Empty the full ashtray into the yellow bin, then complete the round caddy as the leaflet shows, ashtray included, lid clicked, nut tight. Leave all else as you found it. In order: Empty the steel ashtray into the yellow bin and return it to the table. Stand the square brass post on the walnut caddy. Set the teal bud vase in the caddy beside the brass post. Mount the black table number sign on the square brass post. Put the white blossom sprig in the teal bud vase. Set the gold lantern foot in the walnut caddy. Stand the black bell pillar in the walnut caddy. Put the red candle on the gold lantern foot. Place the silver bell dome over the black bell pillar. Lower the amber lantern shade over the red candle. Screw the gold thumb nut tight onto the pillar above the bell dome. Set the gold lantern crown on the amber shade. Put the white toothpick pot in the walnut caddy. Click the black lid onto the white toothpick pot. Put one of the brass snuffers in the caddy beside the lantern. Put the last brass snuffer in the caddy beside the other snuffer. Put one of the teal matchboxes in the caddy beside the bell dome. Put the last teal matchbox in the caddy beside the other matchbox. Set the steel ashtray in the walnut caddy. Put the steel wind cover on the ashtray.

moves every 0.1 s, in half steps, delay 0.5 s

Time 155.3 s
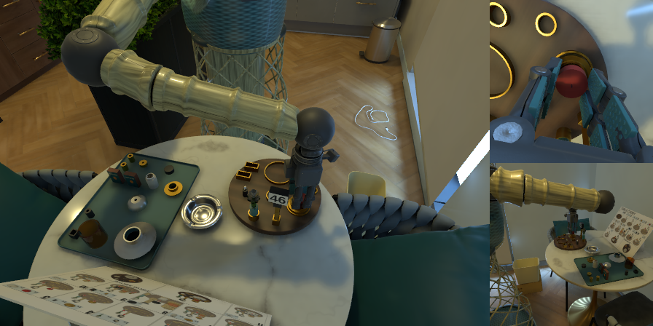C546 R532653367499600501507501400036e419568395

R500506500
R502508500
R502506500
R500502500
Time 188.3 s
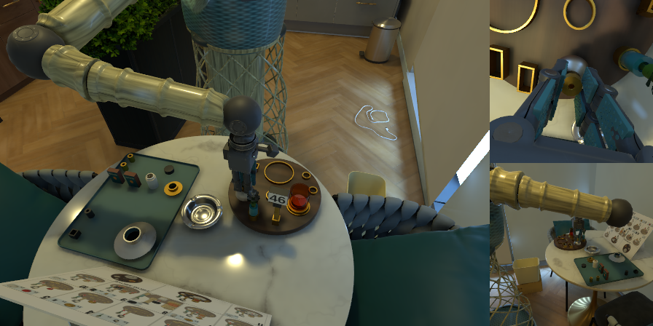C546 R495652378500600501450501413021e381572409

R500500502500606502500e499524508
R500500502500604502500
R500500502500604502500e499522508
R500500502502604502500
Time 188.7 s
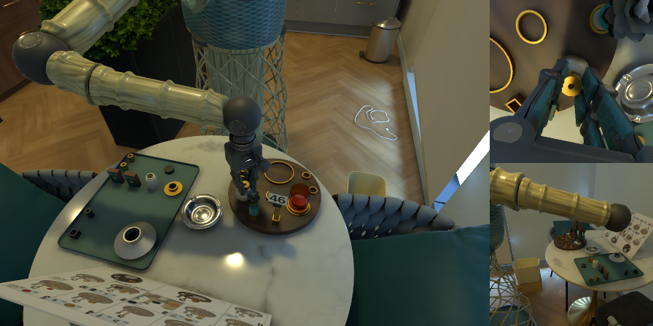C546 R495652378500600501406501465021e381575410

R500500502502606502500e501524508
R500500502500604502500
R500500502500606502500e501524508
R500500502502604502500
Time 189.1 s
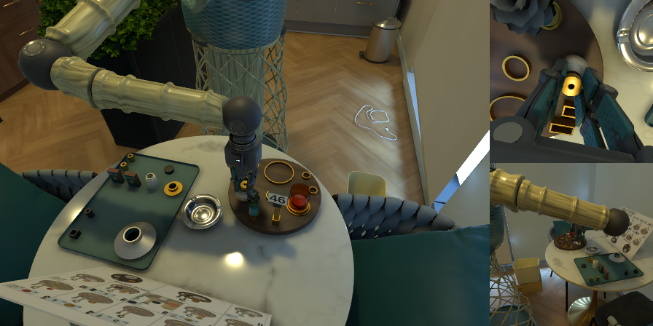C546 R495652378500600501413500550021e381581412

R500500502502574500500
R500500502500532500500
hold
hold
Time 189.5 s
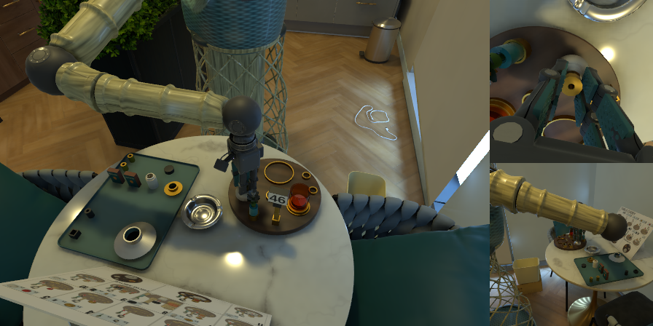C546 R495652378500600501475499597021e381586414

R500500502500498500510
hold
hold
hold
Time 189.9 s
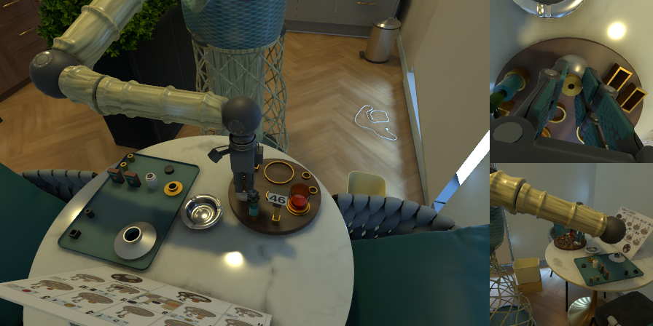C546 R495652378501600501509499600021e381588415

hold
hold
hold
R500500500500468500500e502498498
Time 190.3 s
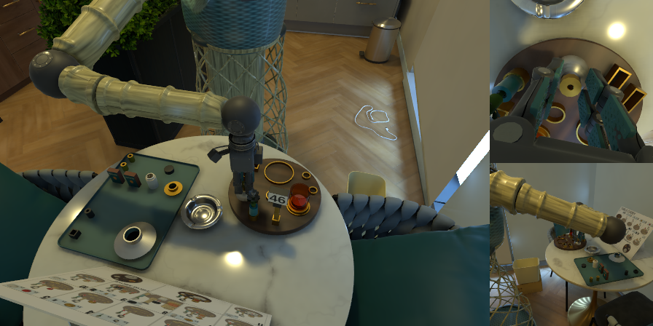C546 R495652378501600501508499600031e381588415

R500500500500426500500
R500498500500400500500e501480492
R500498500500394500500
R502500500500394498500
R502500500500394498500e501480492
R500498500500394500500
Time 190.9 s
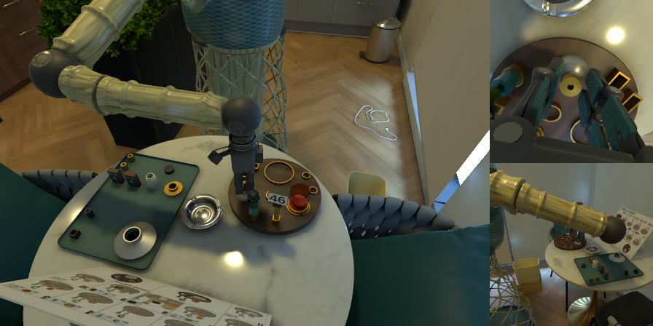C546 R495652378500600501482499598031e381586414

R500500502500394500500e501478492
R502498500500396498500
R502500500500394498500e496482496
R500498500500394498500
